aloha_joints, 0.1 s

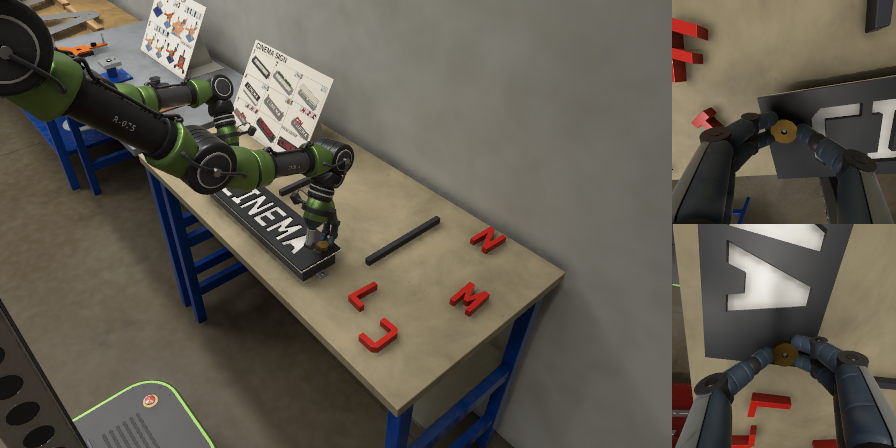R joints -2 35 39 -9 -108 -14, 602 -217 73, 9 2 -100, 96 28 9, 19, tips 0 -19 144, 12 16 146, -12 17 146. L joints 4 28 51 33 -92 67, 607 213 73, 3 8 -100, -27 -96 -9, 18, tips 0 20 144, 12 -15 145, -12 -15 145. Torso joints 826. Base. Camera -8 -993 961, 49 59 -64, 76 -65 0
[0.077, 0.486, 0.897, 0.572, -1.605, 1.176, 0.15, 0.000, 0.020, 0.144, 0.012, -0.015, 0.145, -0.012, -0.015, 0.145, -0.033, 0.612, 0.685, -0.153, -1.880, -0.251, 0.15, 0.000, -0.019, 0.144, 0.012, 0.016, 0.146, -0.012, 0.017, 0.146, 0.826, 0.000, 0.000, 0.000]

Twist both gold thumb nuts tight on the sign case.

[0.056, 0.575, 0.748, 0.431, -1.765, 0.772, 0.03, 0.000, -0.001, 0.134, 0.012, -0.001, 0.139, -0.012, 0.000, 0.139, 0.000, 0.628, 0.660, 0.042, -1.888, 0.076, 0.03, 0.000, -0.001, 0.137, 0.012, 0.001, 0.140, -0.012, 0.002, 0.140, 0.826, 0.000, 0.000, 0.000]
